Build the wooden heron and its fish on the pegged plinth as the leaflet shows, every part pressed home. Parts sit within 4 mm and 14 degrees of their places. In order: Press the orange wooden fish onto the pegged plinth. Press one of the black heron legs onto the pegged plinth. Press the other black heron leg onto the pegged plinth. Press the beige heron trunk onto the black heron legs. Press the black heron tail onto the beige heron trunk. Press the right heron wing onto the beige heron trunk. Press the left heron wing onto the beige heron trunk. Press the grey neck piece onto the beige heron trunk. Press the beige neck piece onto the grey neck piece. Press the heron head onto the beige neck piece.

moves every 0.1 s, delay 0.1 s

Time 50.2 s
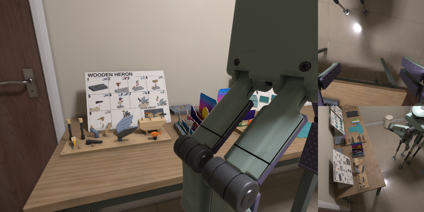C517 R524526282499600500411499454120e597508315

hold
R500498500
R500493500e500493500
R500485500e500485500
R500479500e500480500
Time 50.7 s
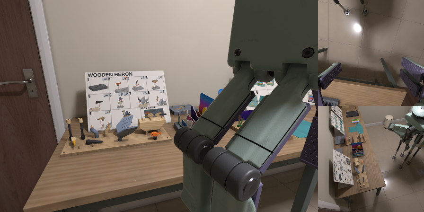C517 R524522282499600500411499454120e597505314

R500475500e499478498
R500476500e499478499
R500478500e500479500
R500480500e500479500
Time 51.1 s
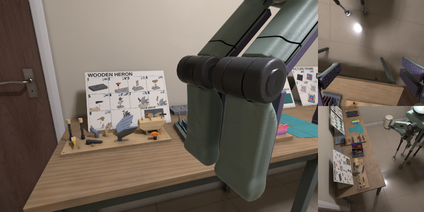C517 R524512282499600500411499454120e596495314

R500480500e500479500
R500480500e500479500
R500481500e500480500
R500481500e500480500
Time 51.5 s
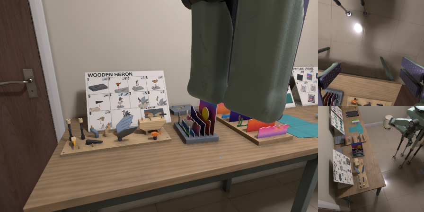C517 R524503282499600500411499454120e596486314

R500480500e500480500
R500481500e500480501
R500485500e501482502
R500492500e501488502
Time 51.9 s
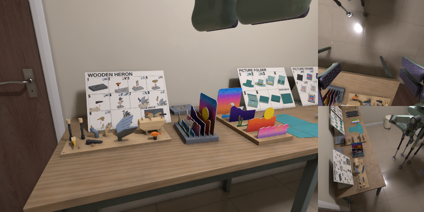C517 R524495282499600500411499454120e596478314

hold
hold
hold
hold
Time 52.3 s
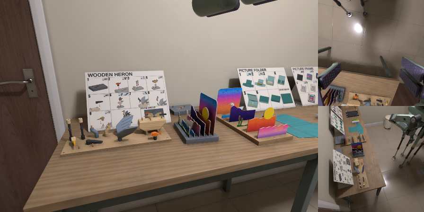C517 R524494282499600500411499454120e597477315

hold
B502500499
B507500498
B516500496
B525501493
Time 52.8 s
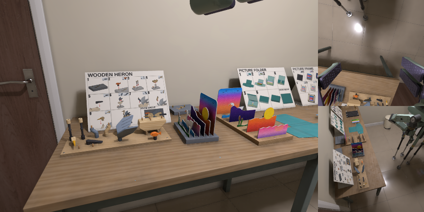C517 R523494285499600500411499455120e596477318

B532501490
B539500488
B546500486
B552501485
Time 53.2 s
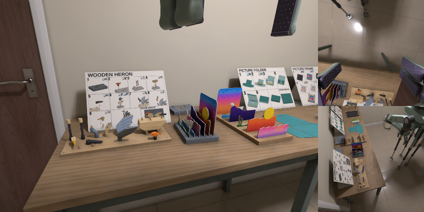C517 R519494304499600500409499458120e593477334

B558501483
B561500481
B566500480
B568500480
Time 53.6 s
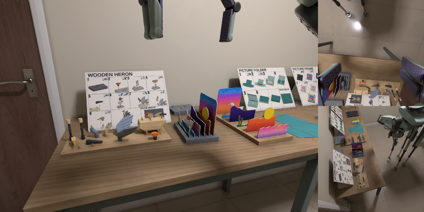C517 R513494334499600500407499463120e589477360

B570500479
B570500479
B571501479
B569501479
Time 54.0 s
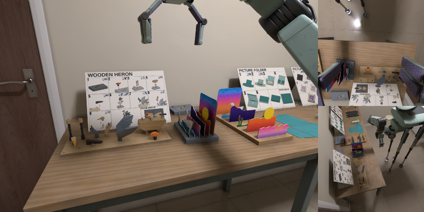C517 R509494370499600500405499469120e585477390

B565500480
B563500481
B558500483
B555501484
